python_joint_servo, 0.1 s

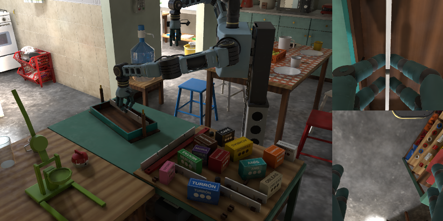R joints -14 128 30 118 -52 83 131, 385 -261 304, 0 0 -100, 0 100 0, 112, tips 19 -66 131, 19 66 131, -19 66 131, -19 -66 131. L joints 82 29 -96 60 -92 78 81, 592 212 53, 1 1 -100, 66 75 1, 0, tips 19 7 130, 19 -7 130, -19 -8 130, -19 7 130. Torso joints 729. Base. Camera 122 1623 779, 16 -88 -45, -99 -16 -2
right.servo_j([-0.237, 2.240, 0.527, 2.065, -0.900, 1.442, 2.280])
right.gripper.move(0.112)
right.move_thumb(0.019, -0.066, 0.131)
right.move_index(0.019, 0.066, 0.131)
right.move_middle(-0.019, 0.066, 0.131)
right.move_ring(-0.019, -0.066, 0.131)
left.servo_j([1.434, 0.504, -1.679, 1.051, -1.599, 1.356, 1.406])
left.gripper.move(0.000)
left.move_thumb(0.019, 0.007, 0.130)
left.move_index(0.019, -0.007, 0.130)
left.move_middle(-0.019, -0.008, 0.130)
left.move_ring(-0.019, 0.007, 0.130)
torso.move(0.729)
base.move(0.000, 0.000, 0.000)

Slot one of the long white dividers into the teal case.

left.servo_j([1.417, 0.499, -1.687, 1.046, -1.613, 1.330, 1.412])
left.move_thumb(0.019, -0.011, 0.120)
left.move_index(0.019, 0.023, 0.109)
left.move_middle(-0.019, 0.023, 0.110)
left.move_ring(-0.019, -0.023, 0.109)
